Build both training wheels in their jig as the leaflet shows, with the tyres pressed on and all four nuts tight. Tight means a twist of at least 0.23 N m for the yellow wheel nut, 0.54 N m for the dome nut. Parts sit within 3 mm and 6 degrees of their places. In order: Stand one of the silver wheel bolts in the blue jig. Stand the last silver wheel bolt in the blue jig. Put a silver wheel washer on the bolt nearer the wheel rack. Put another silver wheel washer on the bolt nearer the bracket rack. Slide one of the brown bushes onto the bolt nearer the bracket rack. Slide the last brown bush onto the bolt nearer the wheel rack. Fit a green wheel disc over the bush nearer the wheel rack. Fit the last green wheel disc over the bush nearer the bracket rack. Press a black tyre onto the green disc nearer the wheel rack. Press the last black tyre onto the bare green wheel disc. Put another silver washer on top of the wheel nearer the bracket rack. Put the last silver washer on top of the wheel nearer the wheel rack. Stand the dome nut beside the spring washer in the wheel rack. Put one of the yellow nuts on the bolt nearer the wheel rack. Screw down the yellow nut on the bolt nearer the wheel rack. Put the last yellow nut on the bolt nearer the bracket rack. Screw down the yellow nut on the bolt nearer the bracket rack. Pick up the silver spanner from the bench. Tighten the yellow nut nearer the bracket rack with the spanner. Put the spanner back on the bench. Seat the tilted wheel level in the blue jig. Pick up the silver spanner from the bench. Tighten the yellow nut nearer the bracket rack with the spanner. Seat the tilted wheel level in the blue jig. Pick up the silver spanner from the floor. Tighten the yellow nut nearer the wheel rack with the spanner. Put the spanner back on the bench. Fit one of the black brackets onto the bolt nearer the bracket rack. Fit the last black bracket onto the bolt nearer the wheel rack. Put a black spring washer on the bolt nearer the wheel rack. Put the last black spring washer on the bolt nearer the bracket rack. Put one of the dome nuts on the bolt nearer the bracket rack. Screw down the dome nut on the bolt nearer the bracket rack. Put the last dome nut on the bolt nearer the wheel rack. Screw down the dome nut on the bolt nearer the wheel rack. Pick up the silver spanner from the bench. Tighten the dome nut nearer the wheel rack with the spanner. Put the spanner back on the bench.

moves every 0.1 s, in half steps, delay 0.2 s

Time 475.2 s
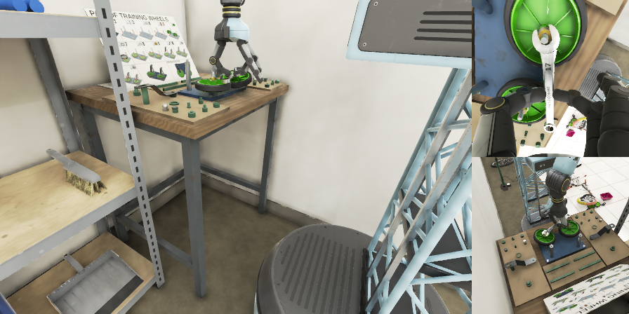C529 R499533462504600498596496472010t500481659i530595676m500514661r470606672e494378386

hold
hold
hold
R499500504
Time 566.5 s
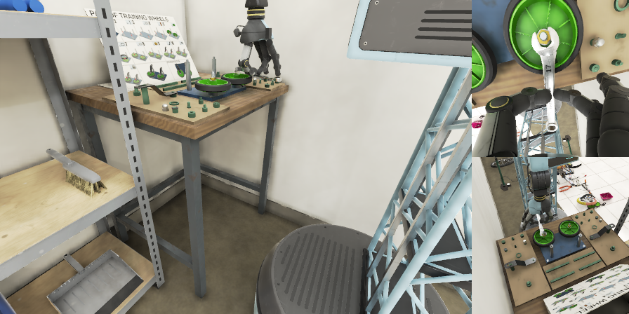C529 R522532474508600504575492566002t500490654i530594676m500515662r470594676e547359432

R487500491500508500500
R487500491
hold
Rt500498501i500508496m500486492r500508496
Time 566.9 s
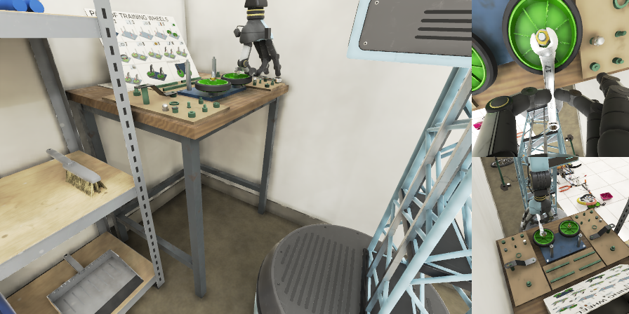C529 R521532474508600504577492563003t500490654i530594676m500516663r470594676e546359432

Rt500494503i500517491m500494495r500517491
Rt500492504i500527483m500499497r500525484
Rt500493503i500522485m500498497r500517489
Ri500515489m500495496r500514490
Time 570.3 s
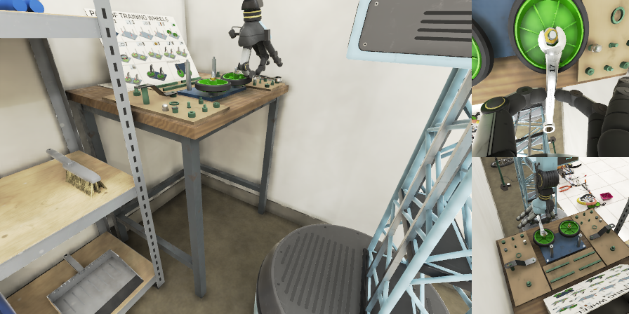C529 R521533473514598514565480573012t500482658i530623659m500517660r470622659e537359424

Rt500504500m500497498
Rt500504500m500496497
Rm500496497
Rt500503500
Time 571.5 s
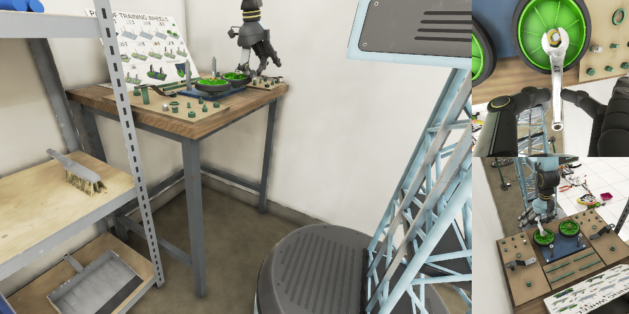C529 R521533473514598514565480573014t500490656i530620661m500527662r470620662e537359424

Ri500494504r500494504
Ri500495503m500485492r500495503
Rt500501500i500493504r500499501
Ri500492505r500502499
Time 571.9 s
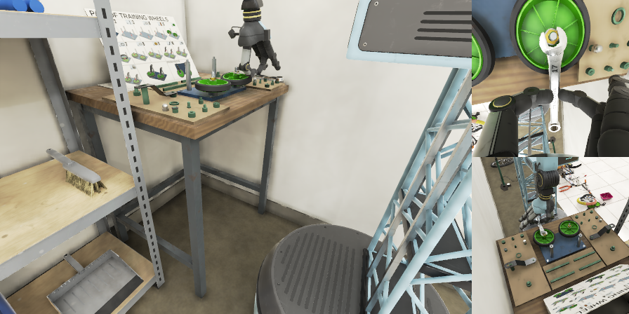C529 R521533473514598514565480573006t500494654i530610668m500523661r470606671e537359424

Ri500492505m500486493
Rt500501500i500493504m500485493
hold
Rt500501500
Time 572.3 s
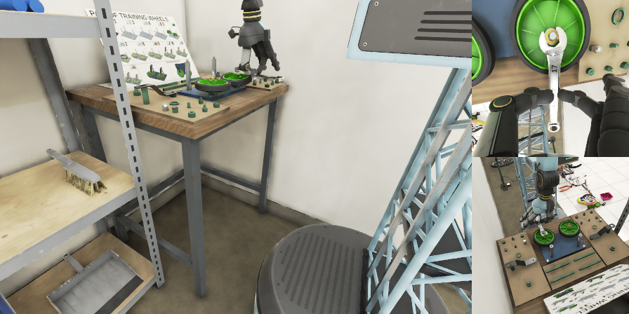C529 R521533473514598514565480573005t500494654i530602673m500522661r470608670e537359424

Ri500498501
Ri500498501
Ri500498501
hold
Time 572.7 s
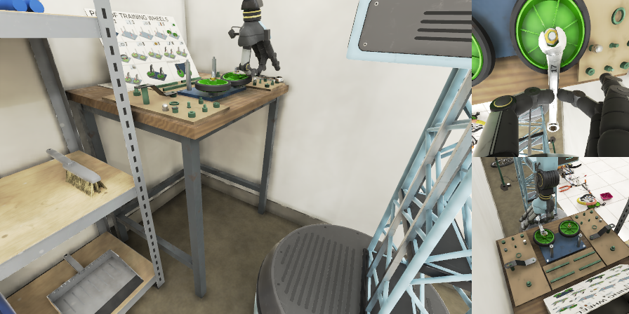C529 R521533473514598514565480573003t500495654i530599675m500521661r470608670e537359424

Ri500498500
hold
Ri500498500
Ri500498501
hold
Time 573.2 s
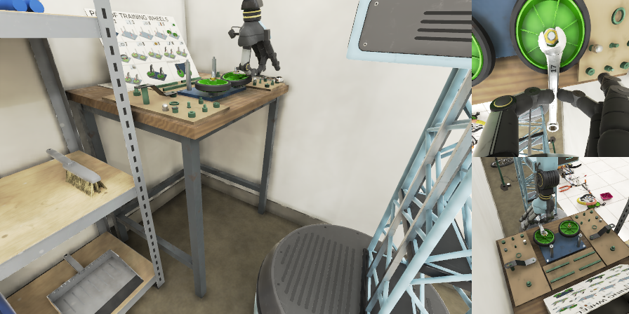C529 R521533473514598514565480573003t500495654i530596675m500521660r470608670e537359424

hold
hold
hold
Rt500502500m500485493
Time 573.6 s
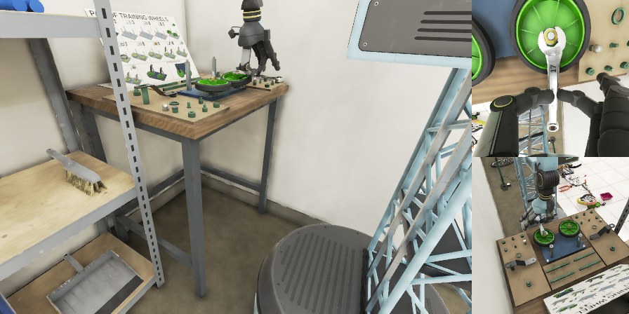C529 R521533473514598514565480573003t500495654i530594676m500521660r470608670e537359424

hold
hold
hold
hold
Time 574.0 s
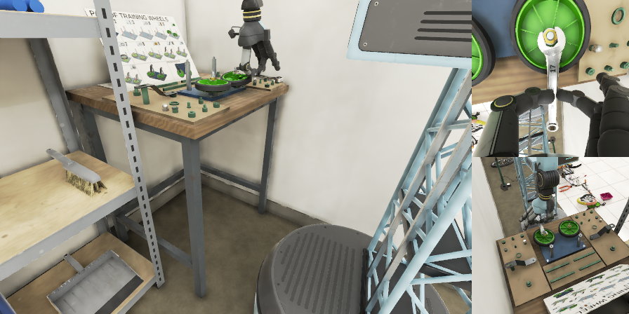C529 R521533473514598514565480573000t500496654i530594676m500520660r470608670e537359424

hold
hold
Rt500502499m500488494
Rt500503499m500490495
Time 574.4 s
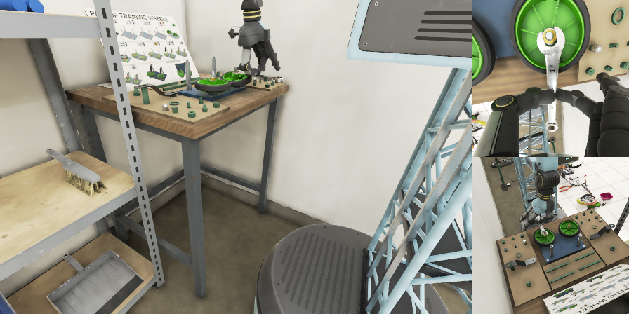C529 R521533473514598514565480573000t500496654i530594676m500515658r470608670e536359424

Rt500496504i500530480m500501502r500517487
Rm500498502
Rm500496501
Rm500495500
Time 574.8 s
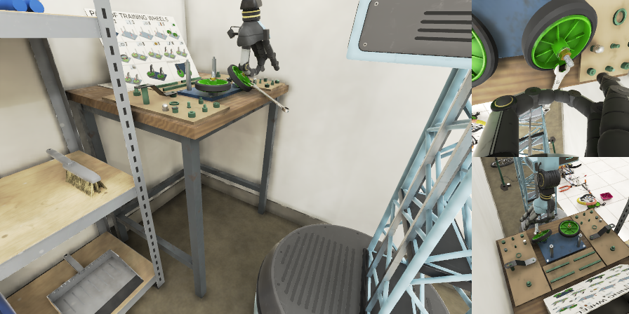C529 R520533472514598514565480573000t500494656i530608669m500514660r470615665e536359423

Rm500494499
Rt500500499i500501500m500497498
Rt500504498i500499502m500492495r500499501
R502500502t500507496i500494505m500488492r500495504
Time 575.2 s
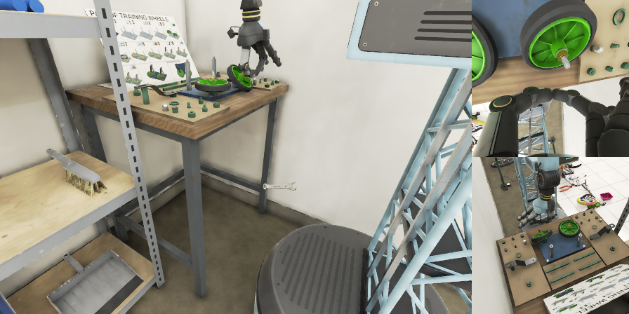C529 R520533472514598514565480573000t500492658i530624657m500512661r470623659e536359423

R503500505t500508495i500493506m500486491r500491507
R505500505t500507496i500493506r500491507
R505500505i500492506m500487492r500492506
R503500505i500492506r500492505
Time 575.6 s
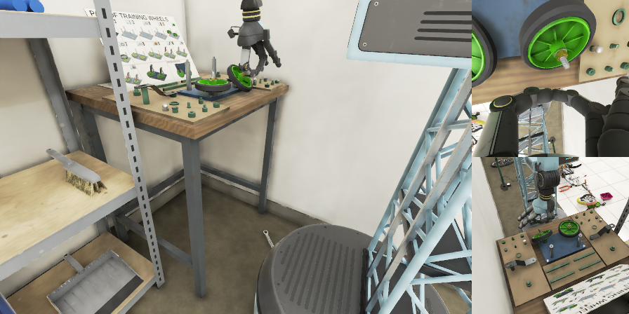C529 R521533473514598514565480573000t500493657i530619662m500510660r470617664e537359424

R503500505i500492506r500492505
Ri500492505r500492505
Ri500492505r500492505
Ri500495503r500493504
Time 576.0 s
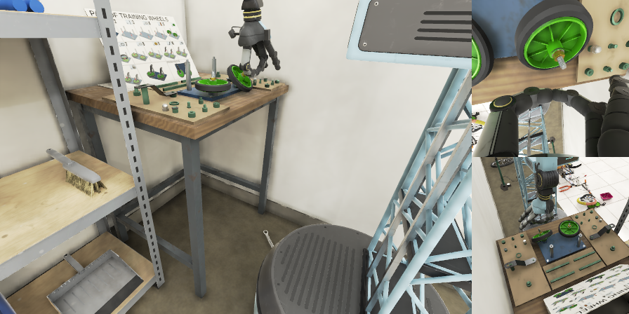C529 R522533474514598514565480573000t500493656i530611668m500510660r470607670e537359424

Ri500495503r500496502
Ri500495502r500498501
Ri500496502r500498501
Ri500497501r500498501
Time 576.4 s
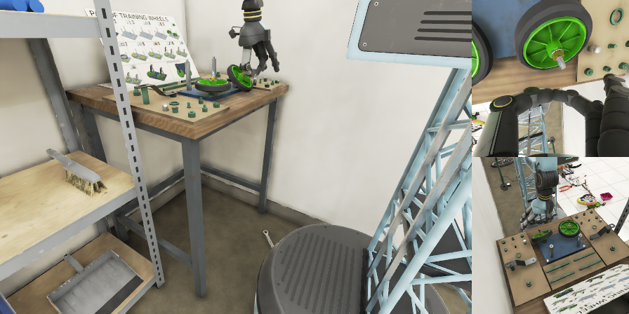C529 R522533474514598514565480573000t500493656i530603673m500510660r470600674e537359424

Ri500496502
R500498500
R506478501i500496502r500499500
R511452504
R511450506505492505500r500498500
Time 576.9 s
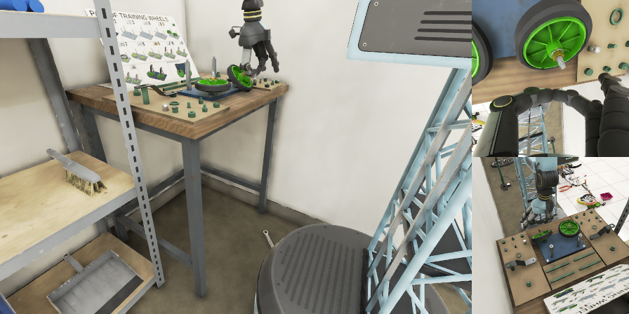C529 R522532474514598514565480573000t500493656i530597676m500510660r470598675e538358424

R503472507512482511500i500499500r500497501
R496492507517476516500i500499500
R494494507517474518500
R496494507516476520500
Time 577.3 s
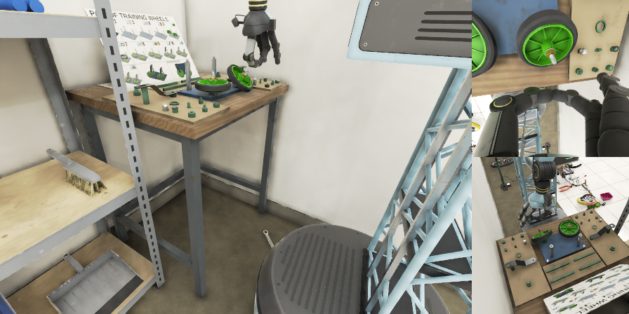C529 R523525476506597522558479578000t500493656i530595676m500510660r470595676e543353417

R496494509516476522500
R494496509516474524500
R496494509514474523500e485502493
R498494510514476523500
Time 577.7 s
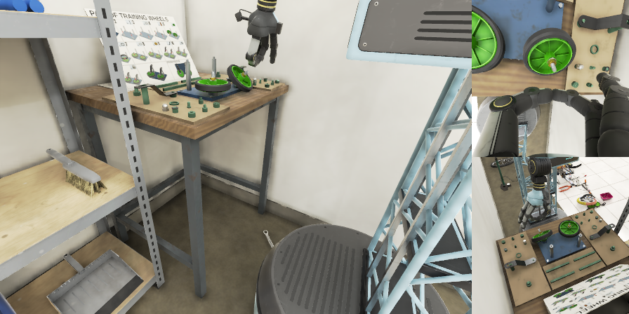C529 R521524478487594532547478585000t500493656i530595676m500510660r470594676e542352413

R496496509512476523500
R498496510511476525500
R498496512509476526500
R496496511507476526500
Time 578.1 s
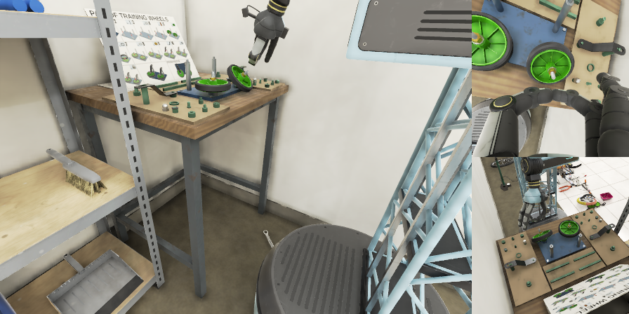C529 R520522480467588535535477591000t500493656i530595676m500510660r470594676e541353416

R496496511507476526500
R498496512505476527500
R498498512505478527500
R498498510502484519500
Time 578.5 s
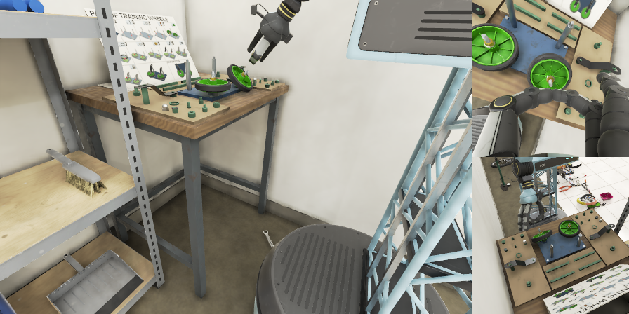C529 R518521482446578532523477595000t500493656i530595676m500510660r470594676e545357426

R499500504500492510500
hold
hold
Rm500487494
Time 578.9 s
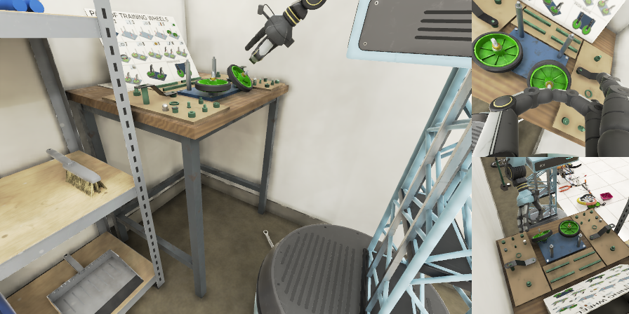C529 R518521483438573528518478596000t500493656i530595676m500510660r470594676e547359433

Rt500501502m500494499
Rt500482517i500498501m500514515r500499501
Rt500449525i500497501m500542523r500497501
Rt500430520i500496502m500567517
Rt500435507m500563505r500497501
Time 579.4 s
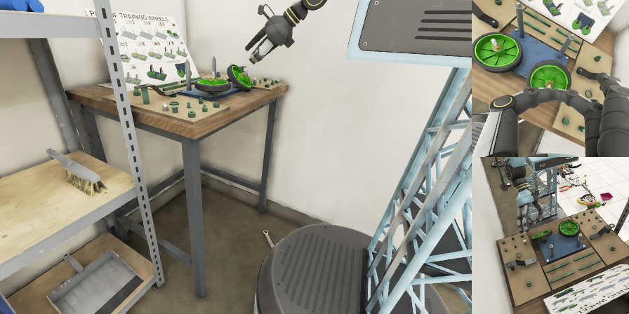C529 R518521483438573528518479596006t500486665i530594677m500516669r470594677e547360433

Rt500456497
Rt500478495m500521495
Rt500488495
Ri500499500m500504498r500499500
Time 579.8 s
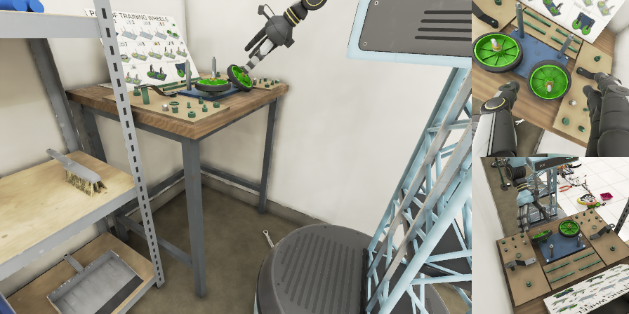C529 R518521483438573528518479596144t500417680i530591678m500584680r470591678e547360433

R495508503t500497498
R491522504t500497499
R484532507t500501499i500498500m500498500r500497500
R484534507t500503501m500498501r500498501
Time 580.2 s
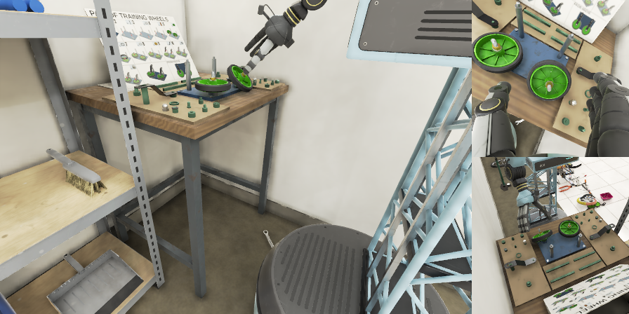C529 R517522483437573528518479596152t500410676i530590678m500589678r470590678e546361434

R487532505t500499500i500501500m500499500r500499500
R487532505t500501500i500498500m500497500r500498500
R489524504t500503501i500498501m500499501r500498501
Rt500510503i500495502m500497502r500496502
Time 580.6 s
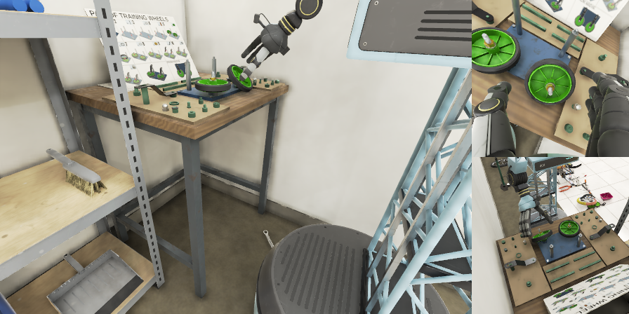C529 R514529485438573528518479596152t500410677i530589678m500588679r470588678e541367440

Rt500500499i500500499m500499499r500499499
Rt500499500i500501500m500500499r500500499
Rt500503501i500498500m500498500r500498500
Rt500498498i500500499m500501499r500501499
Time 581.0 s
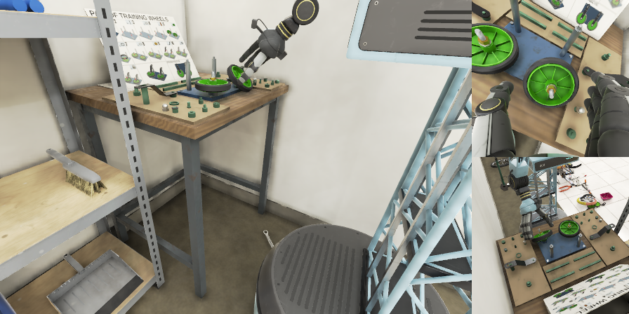C529 R513531485437573528518479596146t500415678i530585679m500584679r470584679e540369441

R500500500t500501500i500499500m500499500r500499500
Rt500505501i500498501m500497501r500497501
Rt500498499i500501500m500501500r500501500
R498502502t500499498i500499499m500500499r500500499
R493508505t500498499i500502499m500501499r500500499
R491516506t500498499i500502499m500502499r500501499
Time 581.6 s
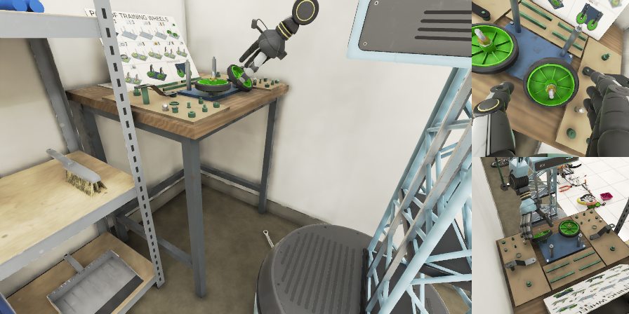C529 R513531485438573528518479596145t500416677i530584679m500584679r470583679e540369441

R488520508t500501500i500499500m500498500r500499500
R488520510t500503500i500496500m500496500r500497500
R488518510
R490516508t500501500i500501500m500501500r500499500
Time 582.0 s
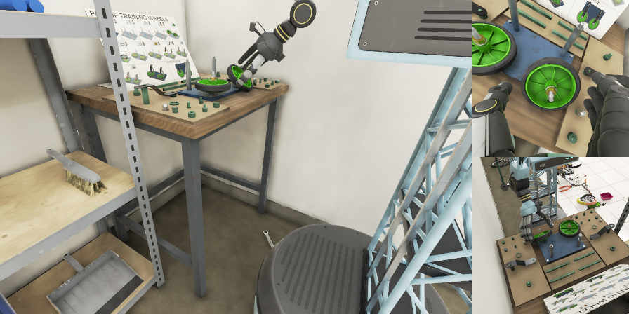C529 R511534487438573528518479596146t500414676i530585678m500584678r470583678e537372443

R493510503t500505501i500499501m500499501r500497501
R498504502t500500499i500499500m500499500r500501500
Rt500501500i500499500m500498500r500498500
Rt500498499i500502499m500502499r500501499
